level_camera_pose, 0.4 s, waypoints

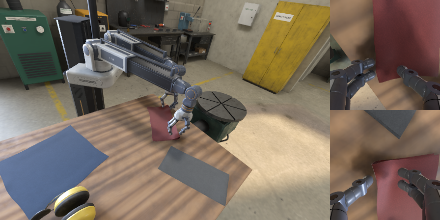R 143 574 585, -16 98 -8, -97 -17 -16, 42, tips 0 -29 146, 12 30 148, -12 30 147. L 99 577 822, -13 98 -14, -98 -15 -15, 37, tips 0 29 146, 12 -26 147, -12 -24 147. Camera 609, 8 60 80, 99 -14 0
R536644396484598492403483484042t500500500i500500500m500500500 L525644455487598486402485485037t500500500i500500500m500500500

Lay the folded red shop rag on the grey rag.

R542641398496600496401495484067t500486499i500511499m500512498 L531641456500599489401498484059t500510500i500488500m500487500
